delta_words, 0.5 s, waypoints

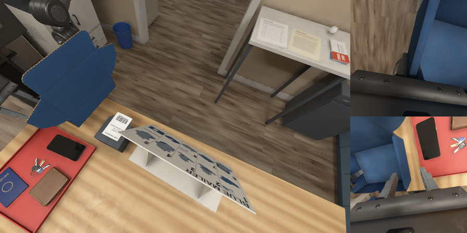R -476 480 242, 28 96 5, -44 17 -88, 54. L -335 594 484, 18 98 -9, -47 1 -88, 9. Base. Camera 677, 6 90 42, 100 -7 0

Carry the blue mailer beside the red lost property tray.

R left 10 down 10 near 74 tipnear 3 ccw 1 tipleft 3 open 19 L left 18 down 20 near 19 ccw 3 tipleft 1 close 8 B500500500
